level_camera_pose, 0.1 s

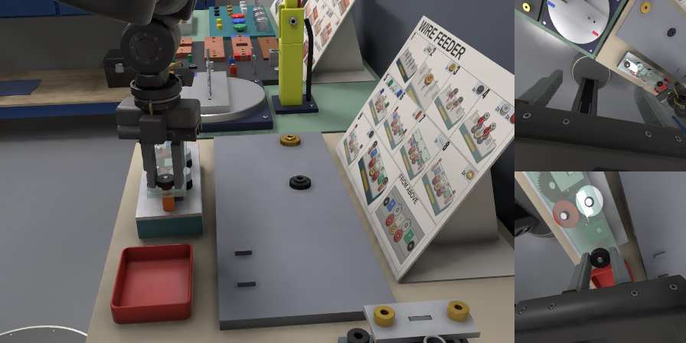R -144 406 747, 0 100 0, 99 0 -11, 29. L -175 57 1118, 0 100 0, 38 0 -93, 110. Camera 504, -1 47 88, 100 2 0
R464601437500600500599500489029 L456514529500600500538500407110

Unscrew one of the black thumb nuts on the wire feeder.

R464601437500600500599500512026
